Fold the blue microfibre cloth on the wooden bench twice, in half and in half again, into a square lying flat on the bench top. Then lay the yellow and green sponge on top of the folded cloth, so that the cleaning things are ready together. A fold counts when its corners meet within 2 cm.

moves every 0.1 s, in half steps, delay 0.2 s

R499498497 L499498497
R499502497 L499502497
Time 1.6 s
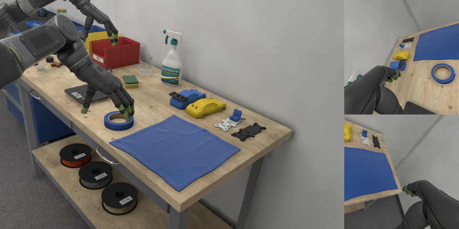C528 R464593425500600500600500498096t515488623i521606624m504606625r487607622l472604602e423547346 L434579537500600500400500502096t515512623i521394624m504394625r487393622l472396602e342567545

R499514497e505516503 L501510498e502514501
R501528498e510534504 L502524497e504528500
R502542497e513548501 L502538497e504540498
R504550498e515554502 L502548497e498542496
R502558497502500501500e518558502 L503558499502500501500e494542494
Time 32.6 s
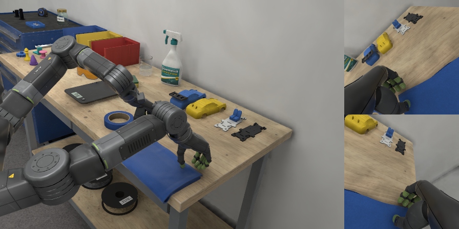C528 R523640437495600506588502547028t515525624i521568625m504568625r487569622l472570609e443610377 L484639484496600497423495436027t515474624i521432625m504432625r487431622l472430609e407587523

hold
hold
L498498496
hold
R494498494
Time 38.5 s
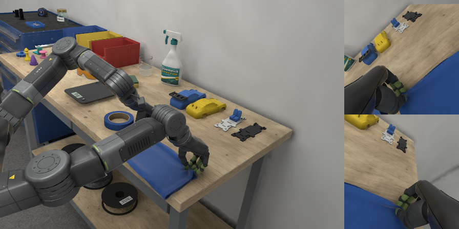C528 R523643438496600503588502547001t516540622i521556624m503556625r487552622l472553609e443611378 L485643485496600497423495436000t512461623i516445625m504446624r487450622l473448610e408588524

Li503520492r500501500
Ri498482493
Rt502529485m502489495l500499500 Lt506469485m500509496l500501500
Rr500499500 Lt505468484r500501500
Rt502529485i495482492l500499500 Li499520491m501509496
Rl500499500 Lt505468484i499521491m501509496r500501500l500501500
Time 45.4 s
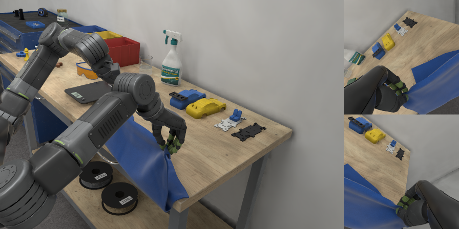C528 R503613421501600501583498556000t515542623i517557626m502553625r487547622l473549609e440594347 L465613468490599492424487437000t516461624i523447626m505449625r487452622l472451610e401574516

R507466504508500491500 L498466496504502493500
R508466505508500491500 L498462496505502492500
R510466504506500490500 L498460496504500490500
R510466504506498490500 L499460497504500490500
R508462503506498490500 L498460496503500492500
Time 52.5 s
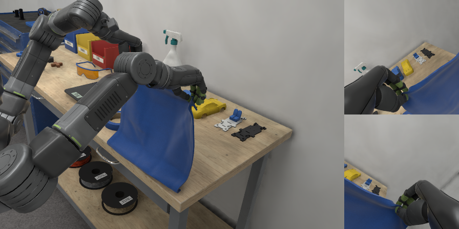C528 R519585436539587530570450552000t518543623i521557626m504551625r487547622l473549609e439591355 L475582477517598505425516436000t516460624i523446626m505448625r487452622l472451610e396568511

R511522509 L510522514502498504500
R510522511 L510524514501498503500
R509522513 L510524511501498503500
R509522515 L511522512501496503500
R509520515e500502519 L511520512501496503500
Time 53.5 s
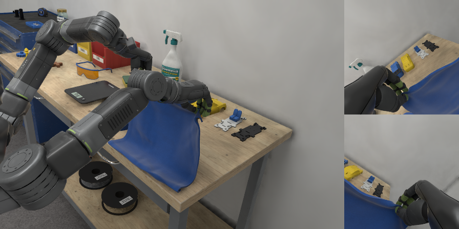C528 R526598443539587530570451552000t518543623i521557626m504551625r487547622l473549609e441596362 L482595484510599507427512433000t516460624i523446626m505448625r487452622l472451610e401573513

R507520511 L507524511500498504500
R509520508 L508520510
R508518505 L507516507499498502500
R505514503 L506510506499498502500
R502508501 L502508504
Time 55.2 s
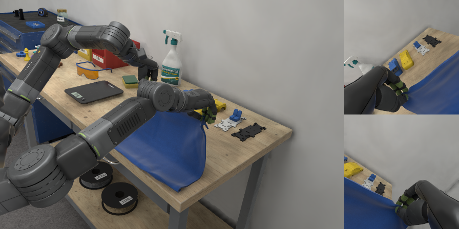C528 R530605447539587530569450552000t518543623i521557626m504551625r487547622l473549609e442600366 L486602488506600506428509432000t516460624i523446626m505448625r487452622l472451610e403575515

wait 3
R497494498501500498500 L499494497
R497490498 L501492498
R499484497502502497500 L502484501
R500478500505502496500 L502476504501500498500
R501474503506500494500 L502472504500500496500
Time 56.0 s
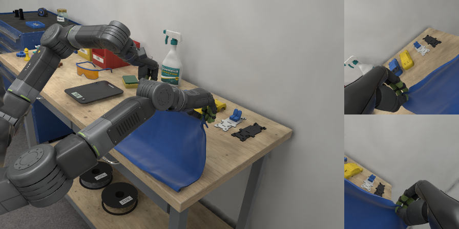C528 R530603447541586530569449551000t518543623i521557626m504551625r487547622l473549609e442599367 L486601489506600506428509432000t516460624i523446626m505448625r487452622l472451610e403575514

R500472504504500493500 L502472504
R501474503504502493500 L503474502502500497500
R501474503504502493500 L503474499502500497500
R502474501506502494500 L502474501500500496500
R501472503506500494500 L503474502500500496500
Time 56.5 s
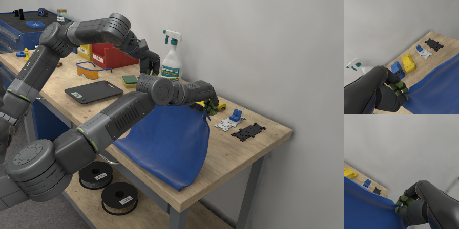C528 R531597449545583533567444549000t518543623i521557626m504551625r487547622l473549609e441598369 L488595490509599507428511432000t516460624i523446626m505448625r487452622l472451610e403573513

R501476503504500493500 L502474504
R501478503503500495500 L502474501502500497500
R500482500503502495500 L500480500
R497486498 L497486501
R497492498
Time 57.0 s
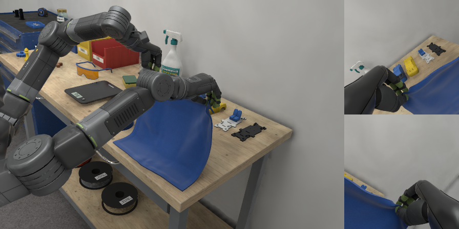C528 R533592450549580536565439546000t518543623i521557626m504551625r487547622l473549609e439597372 L489589491512599508428514432000t516460624i523446626m505448625r487452622l472451610e403572511

hold
hold
hold
hold
hold
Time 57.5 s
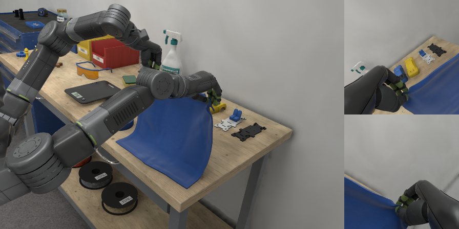C528 R533591450550579536564439546000t518543623i521557626m504551625r487547622l473549609e439597373 L489589491512599508428514432000t516460624i523446626m505448625r487452622l472451610e402572511

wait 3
L498498499
R495500497 L498500499
R497504498 L499504497
R498508499 L499506497499500502500
R498512499499500502500 L499510497
R498516499 L498514499501500503500
R498518499498500503500 L497518498501500503500
R497520498498500503500 L497522498501500503500
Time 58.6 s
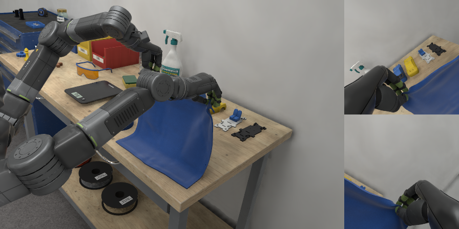C528 R533593450549580535565439546000t518543623i521557626m504551625r487547622l473549609e440598372 L489591491511599507428513432000t516460624i523446626m505448625r487452622l472451610e403573512

R497524498498500503500 L498524499501500503500
R497528498498500503500 L499526497501500503500
R499530497498500503500 L499528497500500504500
R499530497498500503500 L498528496
R495530497498500503500 L497528498
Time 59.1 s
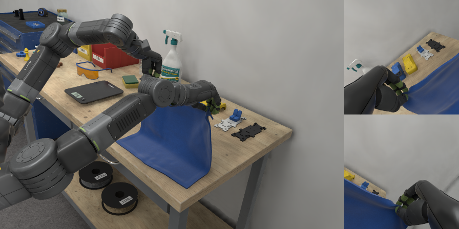C528 R533600451547582534566442548000t518543623i521557626m504551625r487547622l473549609e441600371 L489598491508599508428511432000t516460624i523446626m505448625r487452622l472451610e403574513

R492530497498500503500 L495526497500498500500
R493530496498500503500 L494526494
R497532493497500505500 L495528492500498500500
R498532492497500505500 L495528492
R497530493 L495528492500498500500e511510509
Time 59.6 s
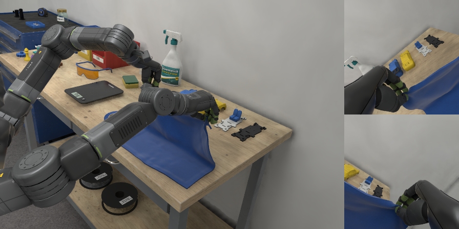C528 R533608451544584532568445549000t518543623i521557626m504551625r487547622l473549609e443603368 L488605491507599507428510431000t516460624i523446626m505448625r487452622l472451610e404576515

R495526492498500503500 L495526490
R494524491495500504500 L494524487
R493526489494500506500 L491524485
R491520487497498505500 L489522484501500498500
R488516485497498505500 L487520480
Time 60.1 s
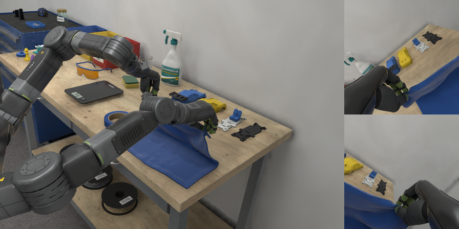C528 R532616449541586529570450550000t518543623i521557626m504551625r487547622l473549609e444605366 L488613489507599507429510430000t516460624i523446626m505448625r487452622l472451610e405578517

R486514482497498505500 L483518478
R484516480496498507500 L481518478503500499500
R484518480496498507500 L479518480
R485520483493498507500 L482520479
R486518484493498507500 L485518479
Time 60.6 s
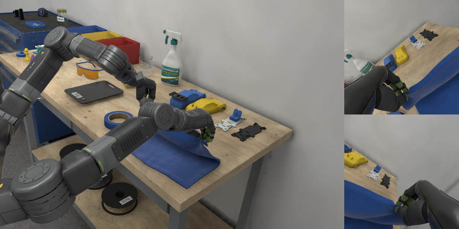C528 R530621445536589527572455553000t518543623i521557626m504551625r487547622l473549609e445605360 L484619484508599509429512430000t516460624i523446626m505448625r487452622l472451610e405578517

R485518483495498508500 L484520480500498500500
R485516483496500507500 L484518480
R484514480493500507500 L484518480501498498500
R484514480493498507500 L484518480
R486516482495498508500 L481520481
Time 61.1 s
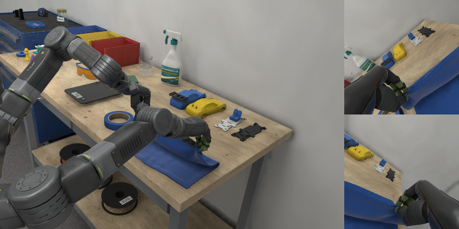C528 R526627442530593523574462556000t518543623i521557626m504551625r487547622l473549609e445606356 L481624480508599509430512429000t516460624i523446626m505448625r487452622l472451610e405577516

R487518483496498507500 L481522481503500499500
R486516484496498507500 L484520480
R485516483494498506500 L484520480
R485514483494500506500 L485518483501500498500e511506497
R486514484494500506500 L485518486
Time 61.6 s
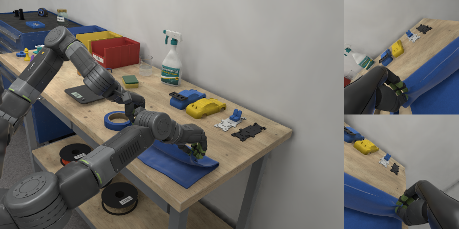C528 R523631438523595519575470559000t518543623i521557626m504551625r487547622l473549609e445606353 L477630476509599511431514429000t516460624i523446626m505448625r487452622l472451610e406577515

R490510486497498505500 L487514487502500497500
R490508489498498503500 L488512490
R492506490498498503500 L489508491
R494504491 L491506492
R494502494499500502500 L494502491
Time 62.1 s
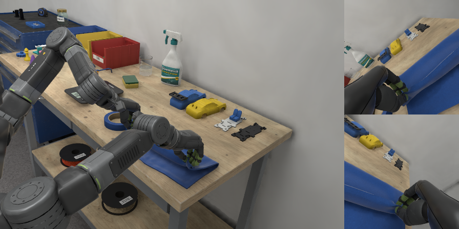C528 R520635435520597516576475560000t518543623i521557626m504551625r487547622l473549609e445607350 L474634473511599512431516430000t516460624i523446626m505448625r487452622l472451610e408577514

R495500497 L497500493503500499500
hold
hold
hold
hold
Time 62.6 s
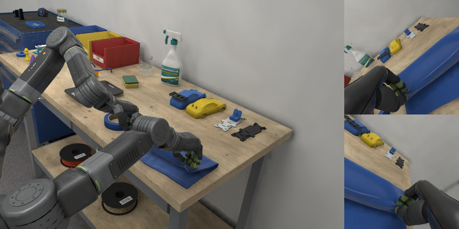C528 R520636434518597515576476561000t518543623i521557626m504551625r487547622l473549609e445607350 L473635472511598513431517430000t516460624i523446626m505448625r487452622l472451610e408577513

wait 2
R498496496 L498496499
R499494497501500498500 L502494501
R502490501502500497500 L502490504
R502488504502502497500 L504486505498500499500
R503486507502502497500 L506484506497500501500
R505482508505502496500 L509480508
R508480510506500494500 L510478511
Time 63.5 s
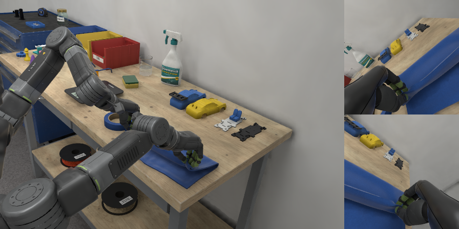C528 R521634435520597516576474560000t518543623i521557626m504551625r487547622l473549609e445606351 L474634473512599512431517430000t516460624i523446626m505448625r487452622l472451610e407577514

R510478511506502494500 L510476514
R508478514505502492500 L511474516499500502500
R509474515505502492500 L513472517
R511474512505502492500 L513472517
R511474512507502493500 L513474517500500500500
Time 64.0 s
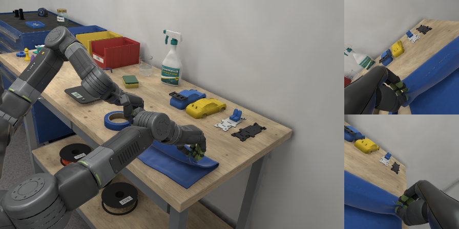C528 R523630438526595520575467558000t518543623i521557626m504551625r487547622l473549609e445606354 L477629477510599511431515429000t516460624i523446626m505448625r487452622l472451610e406577516

R510474514508502491500 L513474517
R509474515508502491500 L514472518499500502500
R512474515508502491500 L517470518
R514472518508502491500 L519468522497500501500
R516470520507504488500 L521464523
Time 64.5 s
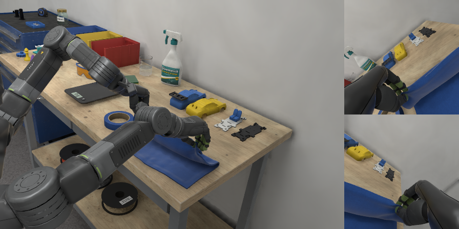C528 R527623442532591525573459554000t518543623i521557626m504551625r487547622l473549609e445605358 L481622482509599510431514429000t516460624i523446626m505448625r487452622l472451610e405577516

R516470520507504488500 L521462523499502502500
R515470521507502488500 L521462523499502502500
R517472518509502489500 L521468520
R515476517508502491500 L519472519499500502500
R510482511505502492500 L514480516
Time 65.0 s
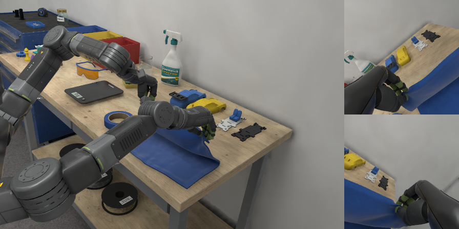C528 R532617448541586530570449550000t518543623i521557626m504551625r487547622l473549609e444605365 L487614488507599508430511430000t516460624i523446626m505448625r487452622l472451610e405577516

R505488508503502495500 L510486511500502500500e510508504
R498500499501502498500 L501502503
R492514495498500503500 L493514496
R490524486497500505500 L487524487
R489524484496500507500 L484526480
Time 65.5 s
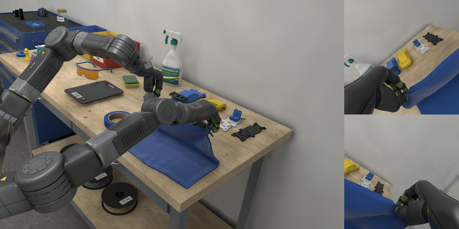C528 R535614451545584532569445548000t518543623i521557626m504551625r487547622l473549609e444605367 L490612491507599508429511430000t516460624i523446626m505448625r487452622l472451610e406578517

R487522480496498507500 L482526477
R484522480495498508500 L480524476501500498500
R481520481495498508500 L479520477
R481520481493498507500 L479520477501500498500
R483520482492496509500 L478520479501498498500
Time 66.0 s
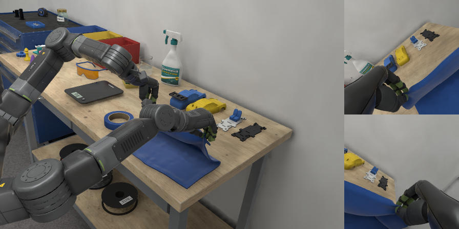C528 R532621447539587529571451550000t518543623i521557626m504551625r487547622l473549609e445606362 L486619486508599509429512430000t516460624i523446626m505448625r487452622l472451610e405578518

R484520480494496510500 L479522480
R482520479494496510500 L481524478
R481520478492498509500 L483526478502498501500
R481520481492498509500 L482526477503498499500
R483518482492498509500 L481524478
